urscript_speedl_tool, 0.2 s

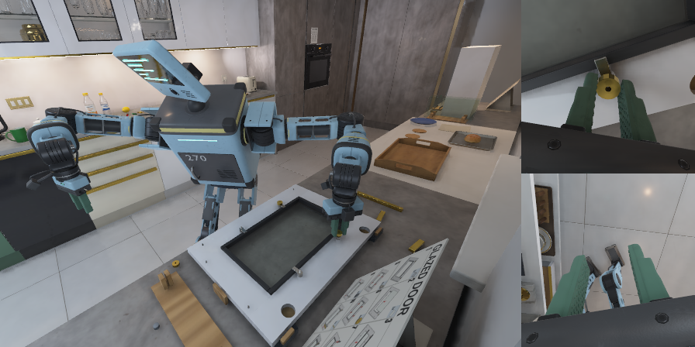R -627 446 648, 0 100 0, -89 0 45, 40. L 229 539 582, 0 100 0, 98 0 19, 22. Base. Camera 610, -2 47 88, 100 5 0

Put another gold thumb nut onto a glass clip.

speedl(in_tool([0.000, 0.000, 0.000, 0.00, 0.00, 0.00]), a=5) # right
rq_move(162) # right
speedl(in_tool([0.000, 0.000, 0.007, 0.00, 0.00, 1.46]), a=5) # left
rq_move(218) # left
set_base([0.000, 0.000, 0.00])
